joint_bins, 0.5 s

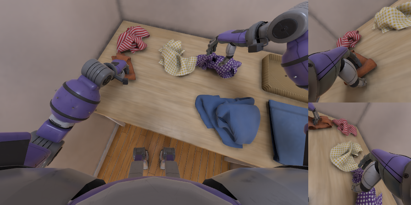R joints 50 61 -25 114 65 -67 4, 487 -262 931, -1 0 -100, 87 50 0, 55, tips 15 12 124, 21 82 125, 4 82 125, -13 83 122. L joints 33 32 -28 120 12 -72 31, 469 148 818, 8 -1 -100, -99 14 -8, 38, tips 15 -20 124, 21 -74 125, 4 -74 125, -12 -74 122. Torso joints 440. Base. Head 0 69. Camera 139 0 1297, 36 0 -93, 0 -100 0

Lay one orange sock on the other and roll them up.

128 128 128 128 128 128 128 146 128 128 128 128 128 128 128 128 128 128 128 128 131 127 128 125 129 128 127 62 128 123 128 128 133 128 128 133 128 128 135 128 128 128 128 128 128 128
